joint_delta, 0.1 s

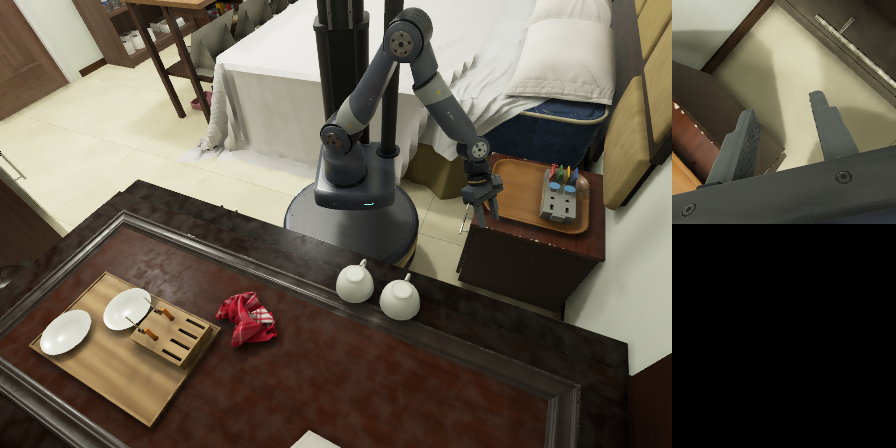R joints -68 37 101 -44 21 70, 295 441 188, 40 31 -86, 60 -80 -1, 42. Torso joints 165. Base. Camera 1013 107 996, -65 -11 -75, -8 99 -8

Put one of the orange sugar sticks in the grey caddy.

R570455553488492497486
